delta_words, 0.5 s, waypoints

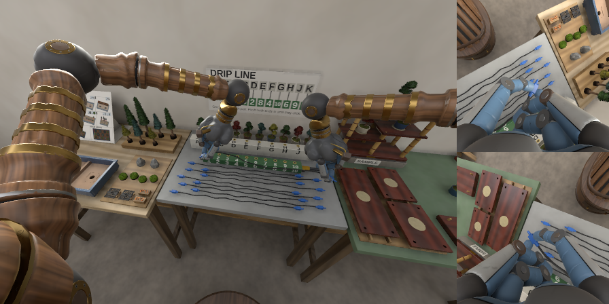R 384 518 420, 40 88 -27, -72 48 49, 0, tips 0 32 123, 14 0 178, 0 -30 67, -14 1 178. L -96 496 516, -44 90 -6, -89 -44 -12, 0, tips 0 -32 123, 10 0 174, 0 29 67, -18 0 177. Base. Camera 700, 0 68 73, 100 0 0

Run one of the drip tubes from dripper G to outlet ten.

R right 11 up 59 away 99 tipaway 8 cw 20 tipleft 8t500501496i492500495m501538459r508500496 L right 29 up 68 away 135 tipaway 3 ccw 9 tipright 13 open 1t500499497i493500496m501463459r506500497 B500500500
